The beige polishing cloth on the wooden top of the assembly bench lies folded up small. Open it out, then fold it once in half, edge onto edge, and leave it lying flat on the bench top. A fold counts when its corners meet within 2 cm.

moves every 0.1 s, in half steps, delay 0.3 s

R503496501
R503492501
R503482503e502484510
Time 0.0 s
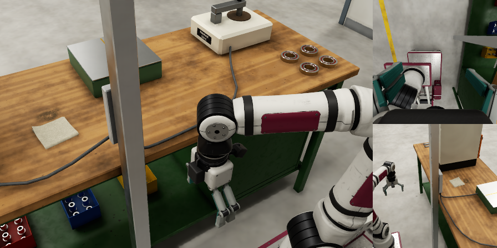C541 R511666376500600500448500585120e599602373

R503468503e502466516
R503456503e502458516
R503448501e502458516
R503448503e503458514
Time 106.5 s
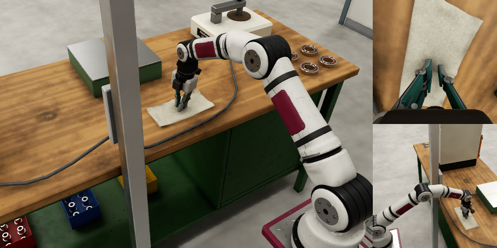C541 R497712522490599509424486564013e550616450

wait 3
R502500499
hold
R501500497
hold
hold
R481500490501502502500
R461500483
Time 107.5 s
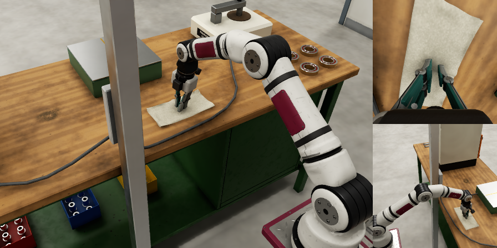C541 R497712522490599509424486564013e550616450

R453502480503500501500
R453502480503500503500
R453502478
R453502478501500502500
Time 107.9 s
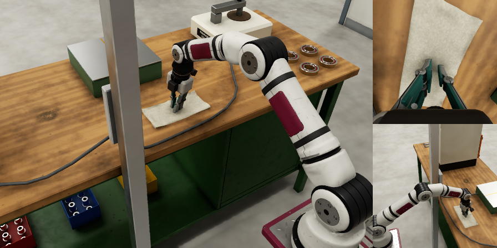C541 R489712519489599511425485564013e546617448

R453502478
R453502478501500504500
R453502480
R453502480501500504500
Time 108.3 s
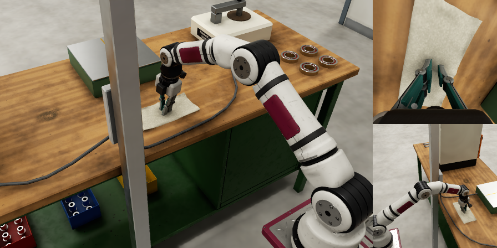C541 R478712514488599511425483564013e541619446

R455502479
R463502482
R478502487
R493502494501500502500
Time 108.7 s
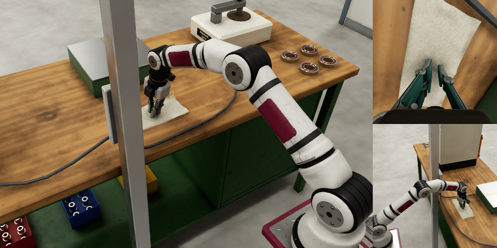C541 R470712511486598512426481564013e536621444

hold
hold
R483502490
R465504482501498502500
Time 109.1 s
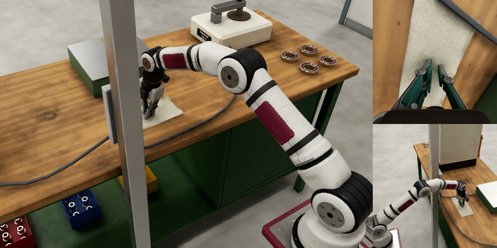C541 R467712510485598513426480564013e534622443

R459504478
R459504478501500502500
R459504478501500502500
R459504478501498504500
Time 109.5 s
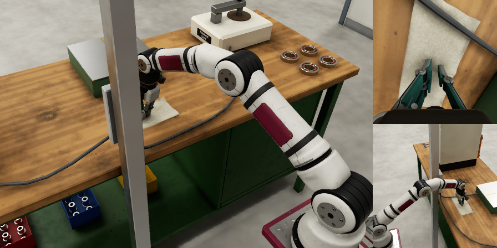C541 R460712507485598513425480563013e531624441

R461504479
R466504479
R480504487
hold
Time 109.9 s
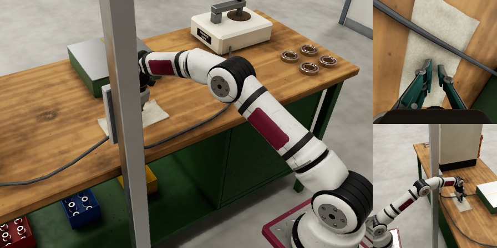C541 R451712503483598514425478563013e526627439

hold
R502460495504498505500
R499422492506490510500
R489422487508474514500
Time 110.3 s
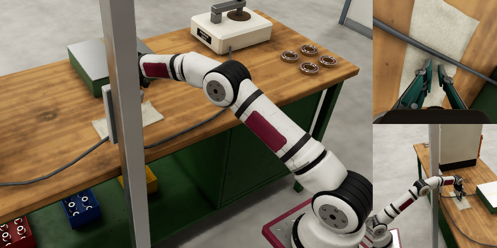C541 R449712502483597514425478563013e525629438

R476458484507458512500
R467478481506452510500
R459484478504448511500
R450494472503448514500
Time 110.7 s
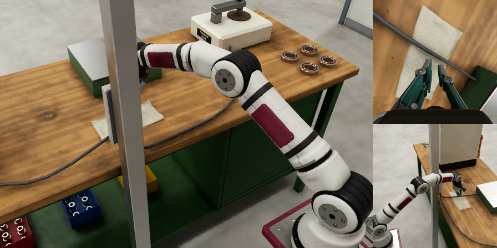C541 R446699499472595515417468547013e530619437

R443506469503450514500
R443520471503458512500
R454534475501466508500
R473542487501480504500
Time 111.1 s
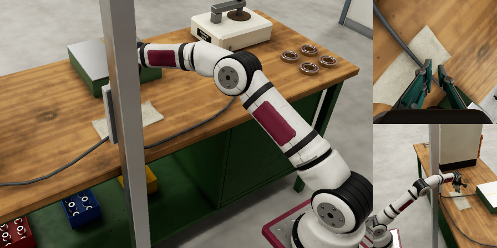C541 R433699493459591503409459507013e530625441

R492540497500494500500
R501522497
hold
R503494501
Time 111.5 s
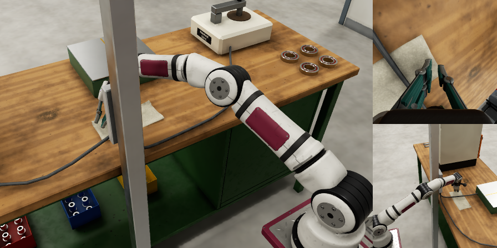C541 R428708490458591498410457496013e526635444

R503496501
R502498499
R502500499500498500500
R502504499
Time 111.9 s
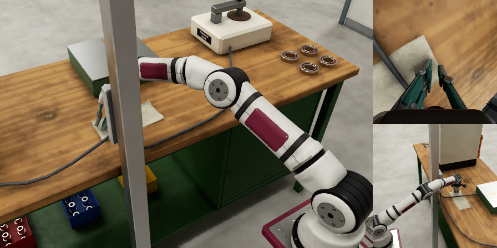C541 R428709490457590498410457496013e526636444

R503504501500498500500
R503504501
R503506501500498500500
R503506501
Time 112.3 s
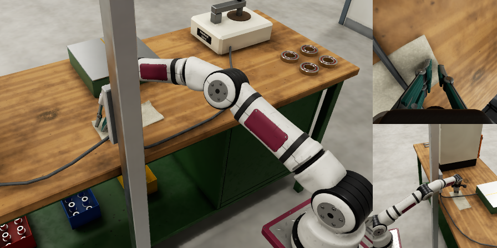C541 R428710490458591497410458495013e526637444

R502496499
hold
hold
R504496499
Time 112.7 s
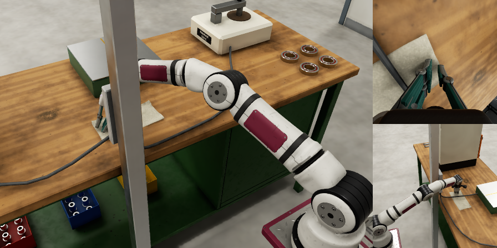C541 R428711491458591497410458494013e526638444

hold
hold
hold
R502498499
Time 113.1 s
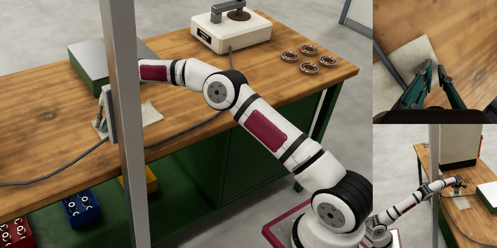C541 R428711491458591497410458494013e526638444

R502500499
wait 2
R483500494499498513500
R464502491500496526500
R457502489499496530500
R455502485497496529500
R456502487498496529500
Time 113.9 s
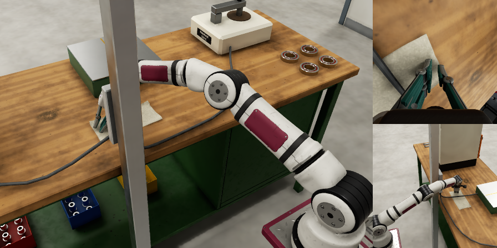C541 R424711490449586496414449493013e527638446

R456502487498498527500
R456502487497500525500
R456502487497500525500
R459500488498500522500
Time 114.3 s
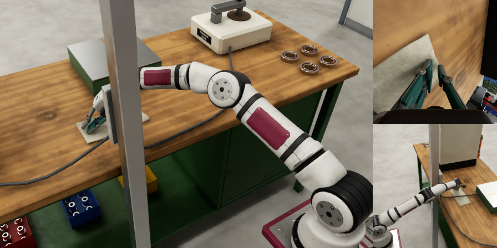C541 R414711487433574493427433492012e529642450

R464500491499500520500
R477500492499500513500
hold
hold
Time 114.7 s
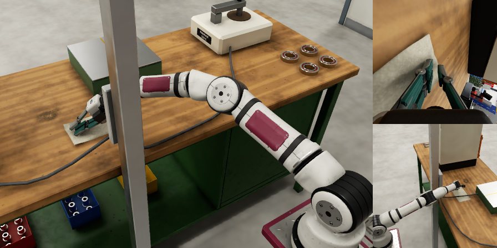C541 R404712485421561492439421493012e528650451

hold
R514472507502500493500
R531450518502500484500
R554454533502502471500
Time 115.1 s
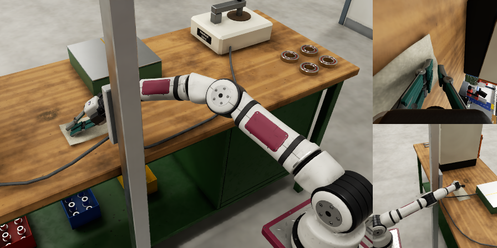C541 R405711485421561492439421494012e529651452

R570480541502504461500
R568494542503504458500
R561500534504504462500
R544514524503502471500
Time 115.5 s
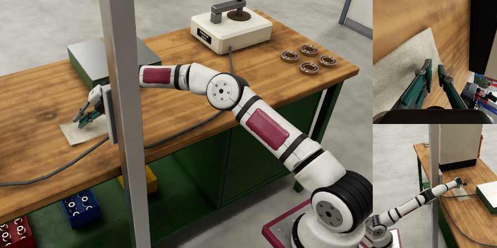C541 R416704493437577495423437494013e528643449

R530522516502500482500
R515520505501500491500
hold
hold
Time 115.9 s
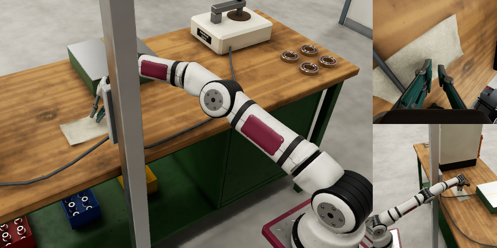C541 R424708498452587497413452494013e523648446

hold
R502500499
R502504499
R504506499
R504504500
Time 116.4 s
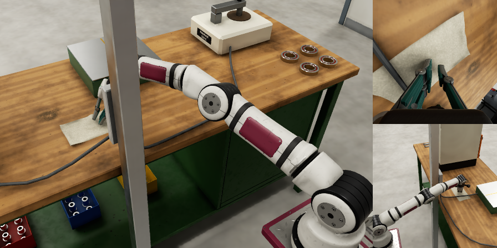C541 R425709498453588497412453494013e523649446

R503504501
R502506499499500498500
R502506499
R502496499500500500500
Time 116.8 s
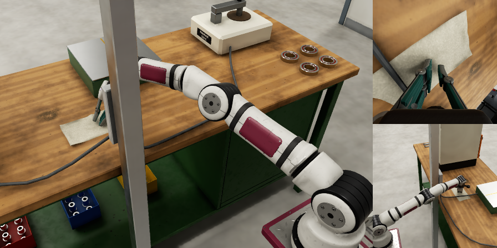C541 R425711498453588497412453494013e523650446

hold
hold
hold
hold
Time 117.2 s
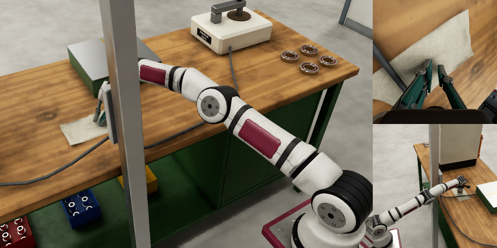C541 R425711498453588497412453494013e522651446

hold
R503498497
R503500497
hold
R502500499
hold
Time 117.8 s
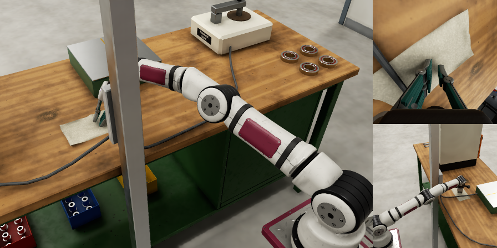C541 R425711498453588497412453494013e523650446

hold
R484500491500500511500
R465500482497500520500
R457500478497498525500
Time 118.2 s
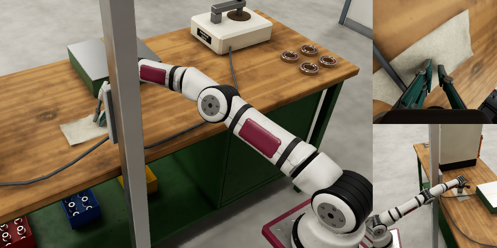C541 R425711498453588497412453494013e523651446

R457502478498498527500
R457502478499498524500
R457502478499498524500
R459502478497498525500
